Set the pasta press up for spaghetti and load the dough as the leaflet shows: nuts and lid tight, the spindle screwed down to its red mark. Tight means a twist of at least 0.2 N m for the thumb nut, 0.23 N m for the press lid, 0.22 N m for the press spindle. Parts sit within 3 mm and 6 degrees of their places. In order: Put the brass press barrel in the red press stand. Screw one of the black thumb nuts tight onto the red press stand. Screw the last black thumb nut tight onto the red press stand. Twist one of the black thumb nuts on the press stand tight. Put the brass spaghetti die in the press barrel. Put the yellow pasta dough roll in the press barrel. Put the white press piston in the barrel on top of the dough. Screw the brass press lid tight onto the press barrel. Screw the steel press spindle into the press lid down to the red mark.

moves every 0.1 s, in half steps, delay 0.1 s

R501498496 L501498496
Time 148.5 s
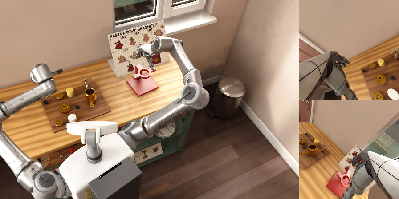C551 R512803556501600502438499579104t509490633i525612635m507613635r489613631e567760463 L379806511501600499561499420104t509510633i525388635m506387635r489387631e334795439

hold
Lr499511501
Lr499545493
Li501500500r500563468
Lr501553444
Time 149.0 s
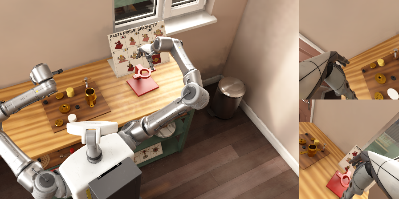C551 R512803556501600501438499579104t509490633i525612635m507613635r489613631e567760462 L379806511501600499560499420104t509510633i525388635m506387635r487419629e334795439

Lr502523451
Lr501504474
Lr500500492
Lt500498501i500501500r500500497
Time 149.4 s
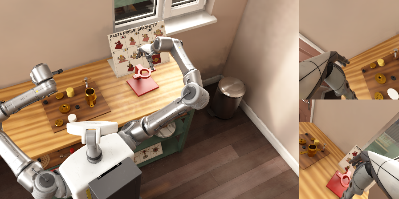C551 R512803556501600501438499579104t509490633i525612635m507613635r489613631e567760462 L379806511501600499560499420104t509510633i526388635m506387635r489457573e334795439

L489496490t501494501i500504501m500504500e492492487
L475490480t501491501i500507501m500507500e481478465
L453496465502494500500t502490500i500510500m500510500e469464437
R499496496 L433512449502482500500i500509500m500505500e461456411
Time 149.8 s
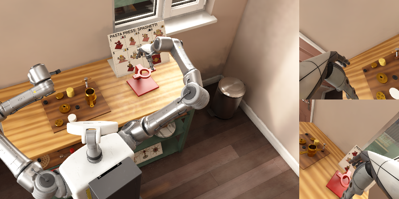C551 R513803556501600501438499579104t509490633i525612635m507613635r489613631e567760462 L374806508500600499562499421090t510501635i526396636m506395635r489457571e330790431

L418526437500472500500i500502499m500505500e462448393
L411536432500466500500t500503499i500502500m500505500e471442384
L407540431500460498500t500499500e480450392
L407542433500458498500t500495500m500501500e481480414
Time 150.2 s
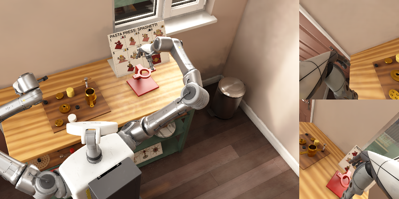C551 R512803556501600501438499579104t509490633i525612635m507613635r489613631e567760463 L356813494501600500579499439082t510499634i526401636m506401635r489457571e323779408

L409544436500456500500t501487500i500505500m500502500r500500498e482498431
L409544436498454502500t500500499i500501500m501500500r501500500e487498435
L411544434498454502500t499504500i500499500r500500501e487506441
L413546432500456500500t499506500m500499500e482520445
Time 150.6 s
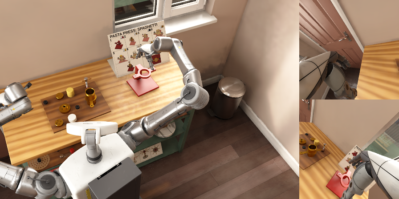C551 R512803556501600501438499579104t509490633i525612635m507613635r489613631e567760463 L338822482501600500593499464074t512493634i526403636m507402635r489457570e320779396

L411548434500458500500e481528449
L409550436500460502500e485528451
L413550436498462502500
L416548439498466502500
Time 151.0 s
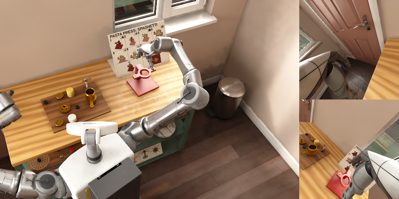C551 R512803556501600501438499579104t509490633i525612635m507613635r489613631e567760463 L319832468502600501600499494079t511497634i526401636m507401635r489457572e317784384

L429540447500478502500
L447528462500490502500
L467516475
hold
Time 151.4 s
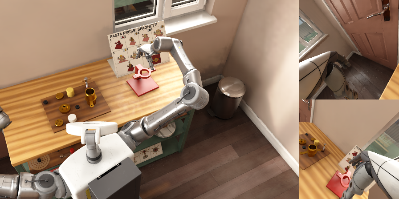C551 R512803556501600501438499579104t509490633i525612635m507613635r489613631e567760463 L305840458501600500600499508079t511497634i526401636m507401635r489457572e315790373

L497500495
hold
hold
hold
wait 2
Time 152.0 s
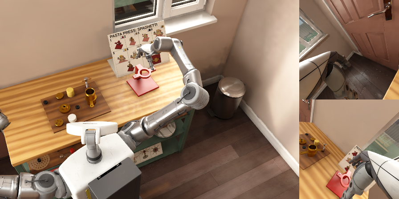C551 R512803556501600501438499579104t509490633i525612635m507613635r489613631e567760463 L305841458501600500600499507079t511497634i526401636m507401635r489457572e315790372

L502498498
hold
L501498496
L501498496
hold
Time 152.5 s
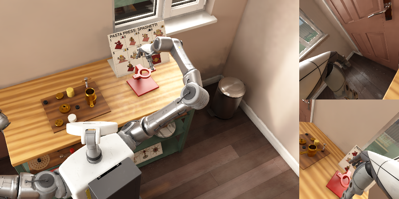C551 R512803556501600501438499579104t509490633i525612635m507613635r489613631e567760463 L305841458501600500600499507079t511497634i526401636m507401635r489457572e315790372

hold
B500495499
B499488498
B498479497
B498471496
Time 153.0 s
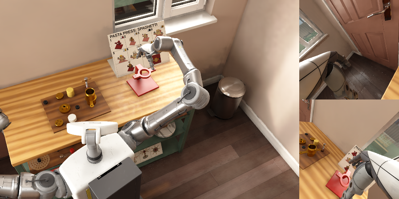C551 R515803557501600502438499579104t509490633i525612635m507613635r489613631e571760465 L307841460501600500600499507079t511497634i526401636m507401635r489457572e318790375

B498464495
B497457494
B496450492
B496444491
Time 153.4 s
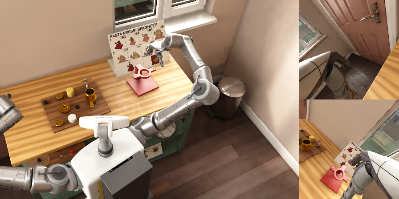C551 R531803566501600502440499580104t509490633i525612635m507613635r489613631e587760473 L322841472501600500600499505079t511497634i526401636m507401635r489457572e333790388

B496439491
B495435491
B495432490
B495429489
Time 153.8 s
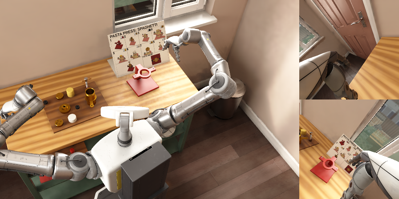C551 R554803577501600501442499581104t509490633i525612635m507613635r489613631e605760482 L343841488501600500600499503079t511497634i526401636m507401635r489457572e349790402

B494428489
B494428489
B495428489
B495429489
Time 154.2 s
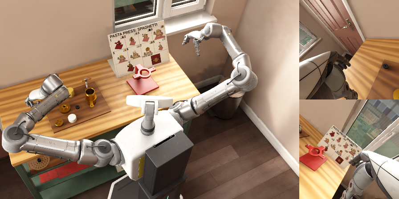C551 R586803591501600501444499583104t509490633i525612635m507613635r489613631e633760494 L372840509501600500600499500079t511497634i526401636m507401635r489457572e375790423

B495432490
B495436491
B495441491
B496446491
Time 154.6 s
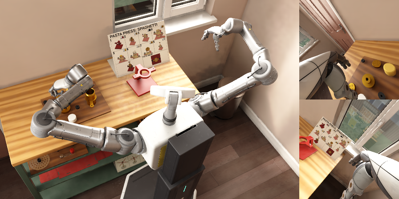C551 R620803605501600501447499585104t509490633i525612635m507613635r489613631e666760507 L403840530501600500600499497079t511497634i526401636m507401635r489457572e405790445

B497451493
B497458494
B497465495
B498473496
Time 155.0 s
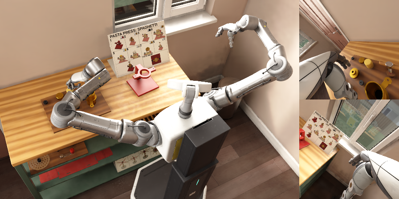C551 R638803612501600501449499586104t509490633i525612635m507613635r489613631e680760512 L420840541501600500600499495079t511497634i526401636m507401635r489457572e418790455

B499481497
B499490498
hold
hold
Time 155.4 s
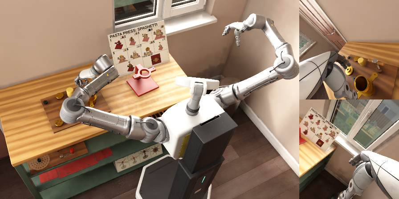C551 R648803615501600501449499586104t509490633i525612635m507613635r489613631e688760515 L429840546501600500600499494079t511497634i526401636m507401635r489457572e426790460

hold
hold
hold
L506518503
